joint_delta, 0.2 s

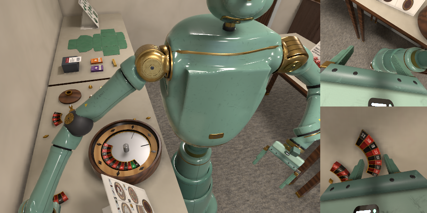R joints 16 56 -29 46 92 -72 -99, 307 -625 876, -1 1 -100, 100 4 -1, 57. L joints -18 59 -19 133 72 -56 -12, 268 194 1026, 27 -58 -77, -90 -43 0, 110. Torso joints 525. Base. Camera 600 -306 1754, -72 13 -68, 15 99 3

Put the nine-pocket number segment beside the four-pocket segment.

R518475495455479522473500 L500500500500501500499500 B500500500
